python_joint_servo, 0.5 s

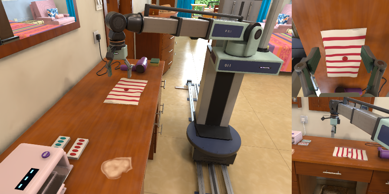R joints 55 97 154 153 0 -97 -55, 487 -622 165, 0 0 -100, 0 -100 0, 79. Torso joints 587. Base. Camera 1211 -388 505, -85 -13 -52, -16 99 1
arm.servo_j([0.958, 1.696, 0.154, 0.153, -0.002, -1.699, -0.961])
arm.gripper.move(0.079)
torso.move(0.587)
base.move(0.000, 0.000, 0.000)

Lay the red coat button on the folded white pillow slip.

arm.servo_j([0.914, 1.721, 0.166, 0.165, 0.003, -1.726, -0.916])
